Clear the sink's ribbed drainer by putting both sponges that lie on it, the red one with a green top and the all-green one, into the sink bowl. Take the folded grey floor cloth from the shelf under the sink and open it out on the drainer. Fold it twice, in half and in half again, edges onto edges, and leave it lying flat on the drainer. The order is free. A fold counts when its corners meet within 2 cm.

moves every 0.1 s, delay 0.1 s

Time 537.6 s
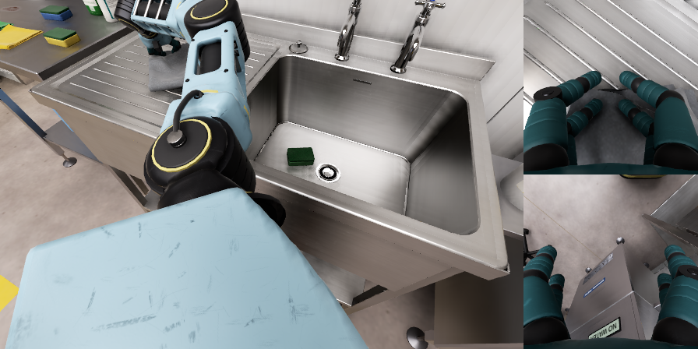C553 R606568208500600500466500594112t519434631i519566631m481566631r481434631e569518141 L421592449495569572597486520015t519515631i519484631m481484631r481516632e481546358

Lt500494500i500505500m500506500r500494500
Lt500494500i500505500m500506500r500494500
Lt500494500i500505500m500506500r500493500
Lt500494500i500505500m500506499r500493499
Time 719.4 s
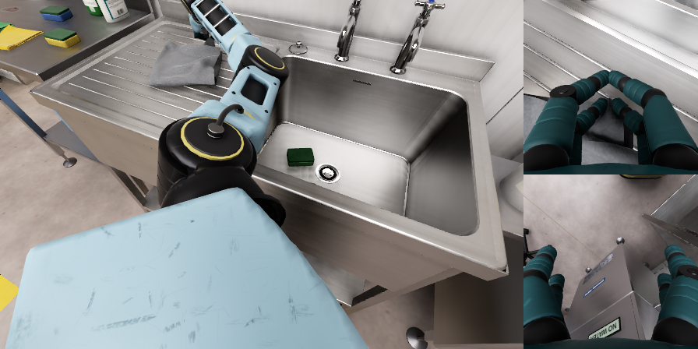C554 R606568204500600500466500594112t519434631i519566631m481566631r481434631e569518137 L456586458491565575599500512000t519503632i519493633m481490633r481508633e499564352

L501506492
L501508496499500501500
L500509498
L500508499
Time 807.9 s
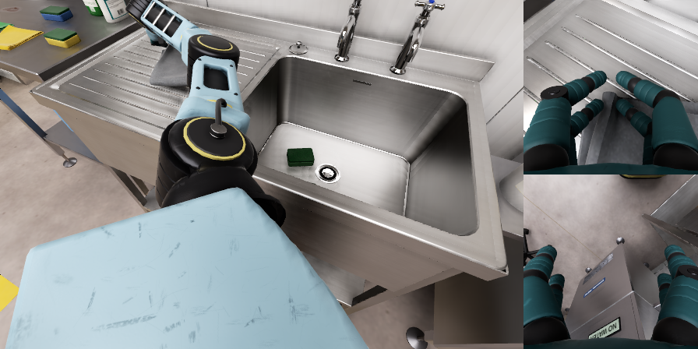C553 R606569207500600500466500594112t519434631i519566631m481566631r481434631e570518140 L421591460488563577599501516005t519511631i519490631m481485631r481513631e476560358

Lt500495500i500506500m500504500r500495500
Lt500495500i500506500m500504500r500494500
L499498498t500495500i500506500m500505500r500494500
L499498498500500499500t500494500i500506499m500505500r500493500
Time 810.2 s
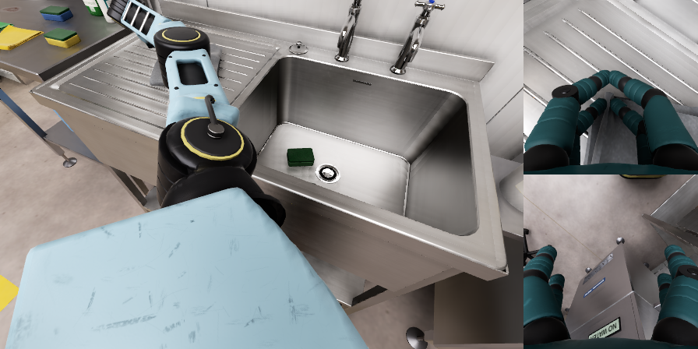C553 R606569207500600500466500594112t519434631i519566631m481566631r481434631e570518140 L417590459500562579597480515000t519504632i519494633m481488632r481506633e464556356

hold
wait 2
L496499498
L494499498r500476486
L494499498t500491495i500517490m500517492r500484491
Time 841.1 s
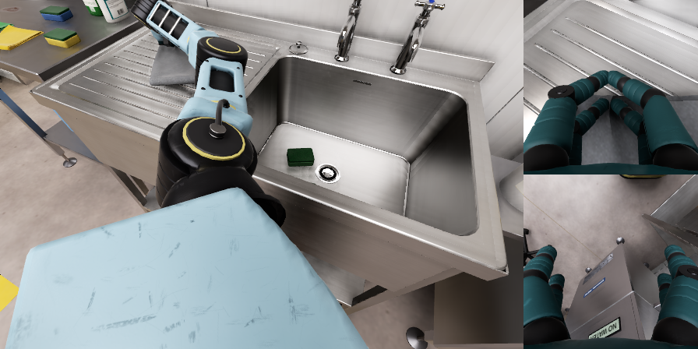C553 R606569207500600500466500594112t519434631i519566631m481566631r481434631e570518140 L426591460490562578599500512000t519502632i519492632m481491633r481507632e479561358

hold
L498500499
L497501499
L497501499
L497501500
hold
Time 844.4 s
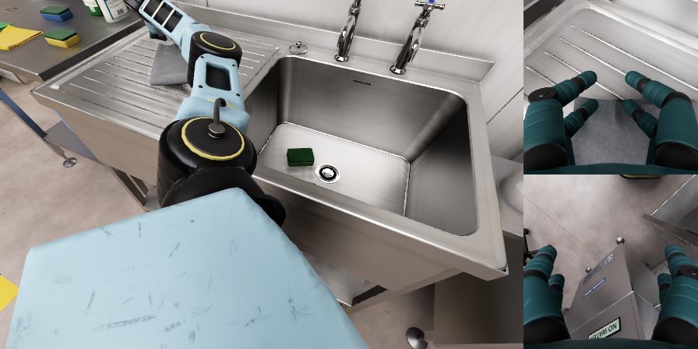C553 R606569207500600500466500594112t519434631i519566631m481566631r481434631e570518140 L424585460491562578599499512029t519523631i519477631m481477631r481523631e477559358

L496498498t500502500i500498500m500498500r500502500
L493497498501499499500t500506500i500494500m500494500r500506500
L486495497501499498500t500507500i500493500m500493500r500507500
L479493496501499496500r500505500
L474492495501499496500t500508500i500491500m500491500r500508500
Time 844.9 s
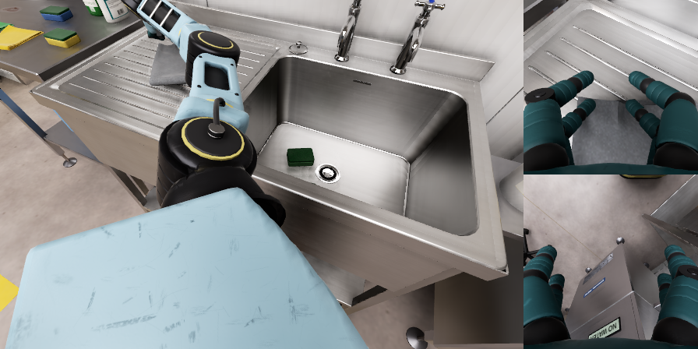C553 R606569207500600500466500594112t519434631i519566631m481566631r481434631e570518140 L421585460491561578599498513041t519529631i519472631m481472631r481528631e473558358

L472492494501498495500t500505500i500494500m500494500r500506500
L471492495501498495500t500512500i500487500m500488500r500513500
L473492495501498495500t500509500i500490500r500510500
L477493496501499496500
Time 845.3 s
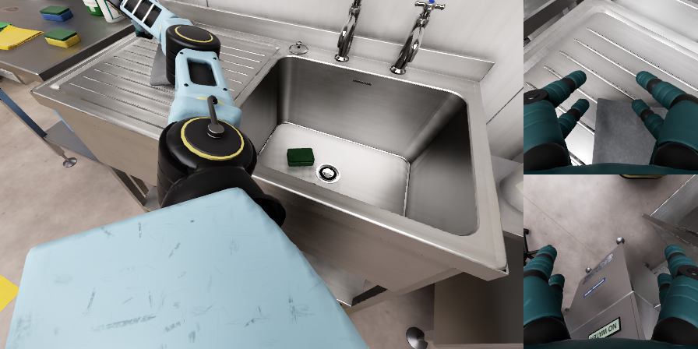C553 R606569207500600500466500594112t519434631i519566631m481566631r481434631e570519140 L413583459493561579599493515060t519539631i519462631m481462631r481538631e463554355

L483494496
Lm500498500
hold
hold
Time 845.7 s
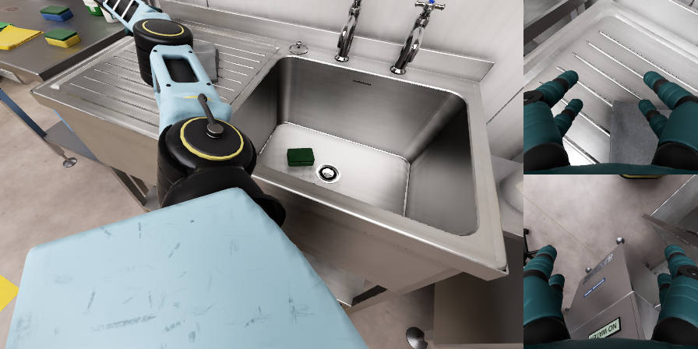C553 R606569207500600500466500594112t519434631i519566631m481566631r481434631e570518140 L408581458494561579598490515069t519543631i519457631m481458631r481543631e457552353

hold
hold
L504498499t500502500i500498500m500498500r500502500
L510498500500501501500t500505500i500495500m500495500r500505500
L521496502499502502500r500505500
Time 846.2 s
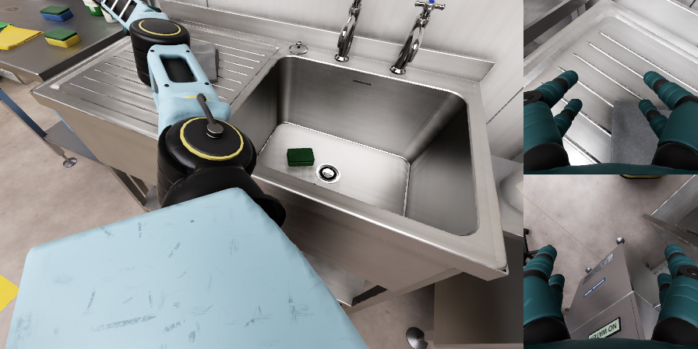C553 R606569207500600500466500594112t519434631i519566631m481566631r481434631e570518140 L408581458494561579598490515071t519544631i519456631m481456631r481543631e458552354

L531495503499503503500t500505500i500494500m500494500r500506500
L540494504499504504500t500505500i500494500m500494500r500506500
L545493505499505504500t500506500i500494500m500494500r500506500
L547494506499505504500t500507500i500493500m500493500r500507500
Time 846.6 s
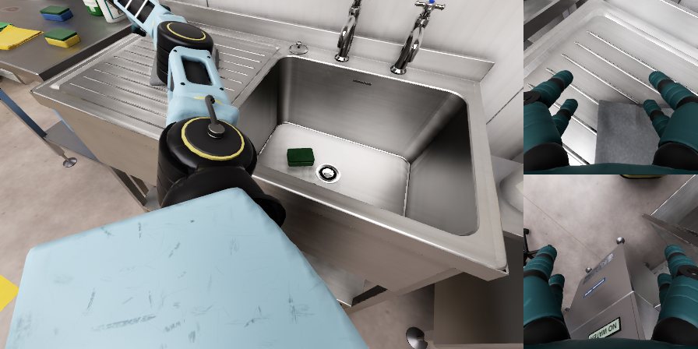C553 R606569207500600500466500594112t519434631i519566631m481566631r481434631e570518140 L418580460494562578599494512084t519550631i519450632m481450631r481550631e470556357

L546495507499505504500t500506500i500494500m500494500r500506500e535504505
L545496508499505504500t500507500i500493500m500493500r500507500
L543498508500505504500
L540500508500505504500
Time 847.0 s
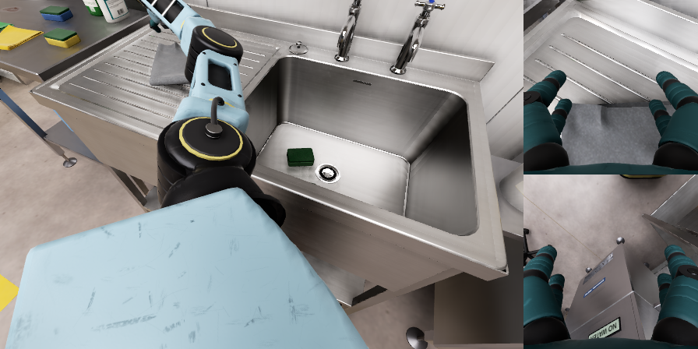C553 R606569207500600500466500594112t519434631i519566631m481566631r481434631e570518140 L432579462496563578600498507101t519559631i519442632m481442631r481558631e480557358

L538502508501505504500t500503500i500496500m500496500r500504500
L537504509501505503500
L536505510501505503500
L535505510501505503500
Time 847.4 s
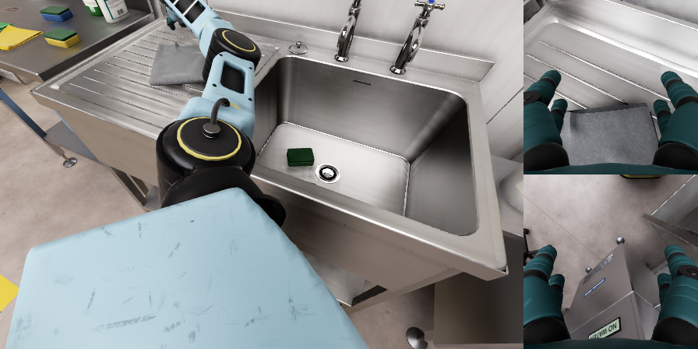C553 R606569207500600500466500594112t519434631i519566631m481566631r481434631e569518140 L445580465497562578600503502109t519563631i519438631m481437631r481562631e487559358

L535506510501505503500t500503500i500497500m500497500r500504500
L535506510501505503500r500503500
L535507510501504503500
L534506510501504503500
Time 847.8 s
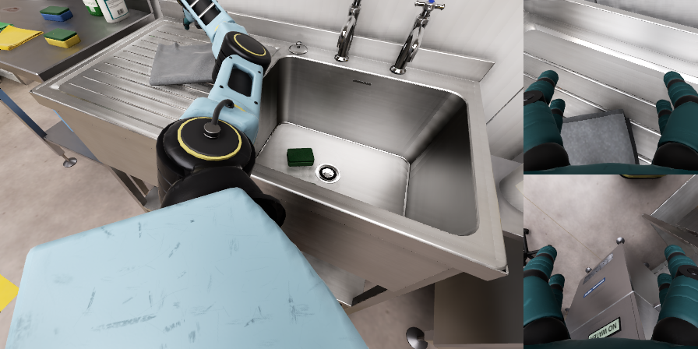C553 R606569207500600500466500594112t519434631i519566631m481566631r481434631e569518140 L456582469499562579600506497111t519566631i519435631m481435631r481566631e490560358

L532506509501504503500
L526504507500504503500
L519503505
hold
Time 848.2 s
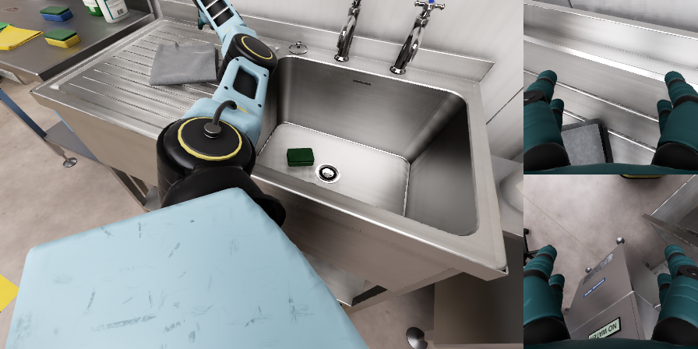C554 R606568204500600500466500594112t519434631i519566631m481566631r481434631e569518137 L466583469500562579599510492111t519566631i519434631m481434631r481566631e492560354

L505500501
hold
hold
hold
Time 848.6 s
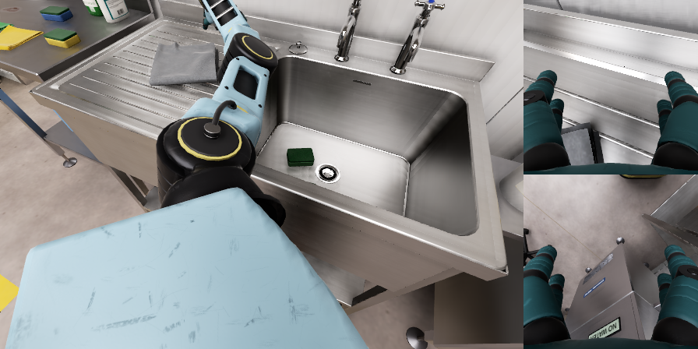C554 R606568204500600500466500594112t519434631i519566631m481566631r481434631e569518137 L468584469500562579599510492111t519566631i519434631m481434631r481566631e492560354

L498495496
L496489493500500499500
L493480489499499498500
L490471484498498497500
L486465478498497496500
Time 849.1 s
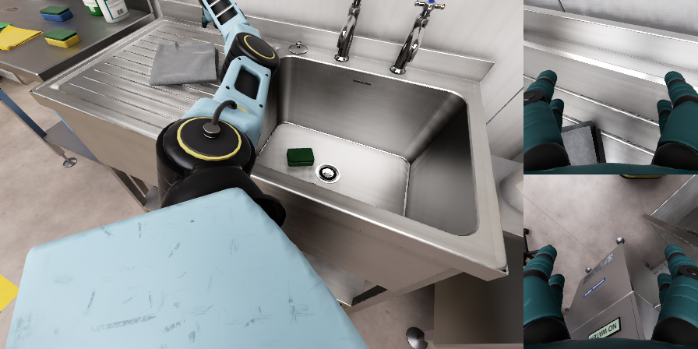C554 R606568204500600500466500594112t519434631i519566631m481566631r481434631e569518136 L467580468501562578599509492111t519566631i519434631m481434631r481566631e494559354

L482463472497496496500
L478464466496496496500
L474466460495495497500
L471468455495495498500
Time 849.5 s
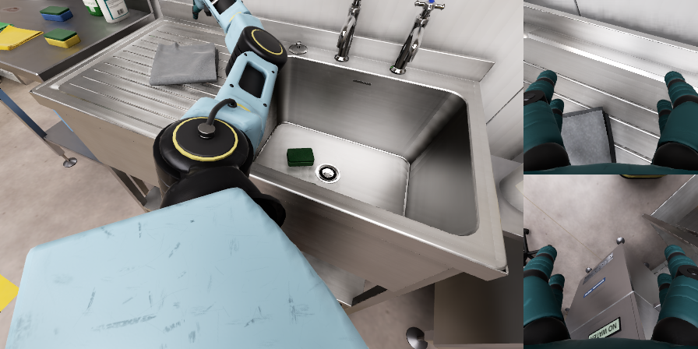C554 R606568204500600500466500594112t519434631i519566631m481566631r481434631e569518137 L461570459500565576600505496111t519566631i519434631m481434631r481566631e497556354

L469469452494494498500
L468471451494494498500e501496500
L468471451494494497500e496495501
L469472452494494497500
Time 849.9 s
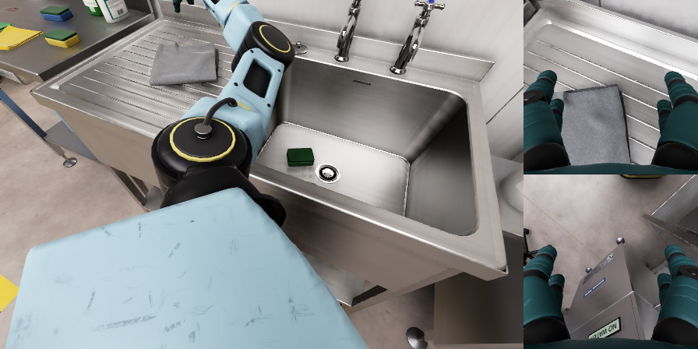C553 R606569207500600500466500594112t519434631i519566631m481566631r481434631e569518140 L452561448497569572600503502111t519566631i519434631m481434631r481566631e499555357

L470473455494494498500
L476478463495496498500
L482484472496497499500
L489490483
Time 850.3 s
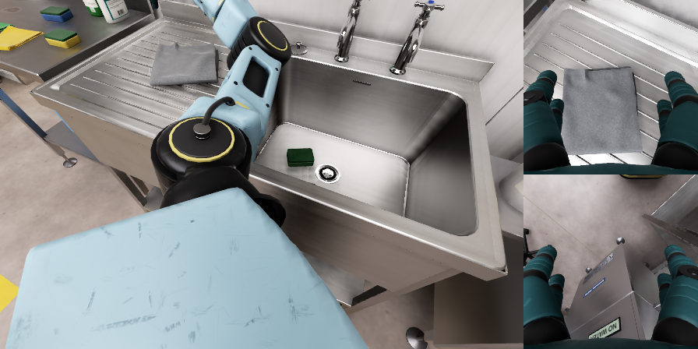C553 R606569207500600500466500594112t519434631i519566631m481566631r481434631e570519140 L443554435495573569600500507111t519566631i519434631m481434631r481566631e497554357

hold
hold
hold
hold
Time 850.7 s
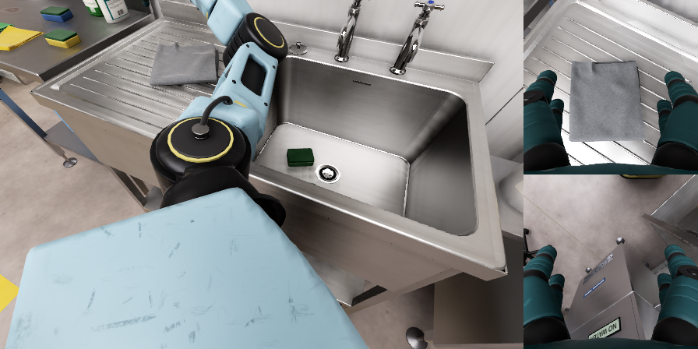C553 R606569207500600500466500594112t519434631i519566631m481566631r481434631e570519140 L441552432494574567600500508111t519566631i519434631m481434631r481566631e496553358

hold
hold
hold
hold
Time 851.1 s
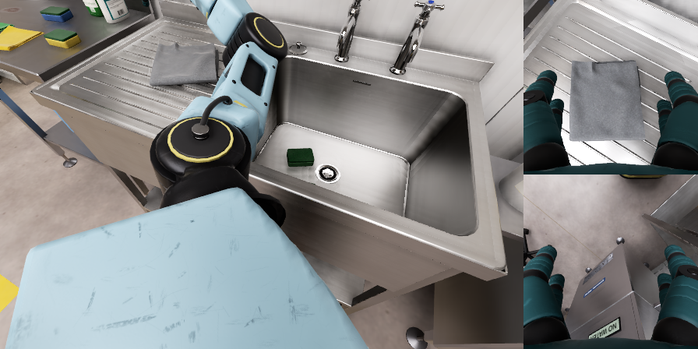C553 R606569207500600500466500594112t519434631i519566631m481566631r481434631e570519140 L441552432494574567600500508111t519566631i519434631m481434631r481566631e496553358

hold
hold
hold
hold
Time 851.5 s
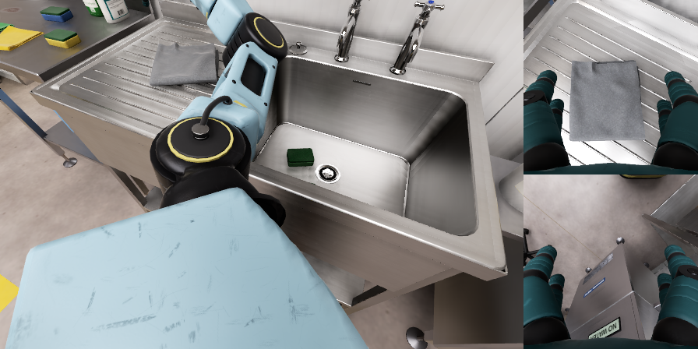C553 R606569207500600500466500594112t519434631i519566631m481566631r481434631e570519140 L441552432494574567600500508111t519566631i519434631m481434631r481566631e496553358

done
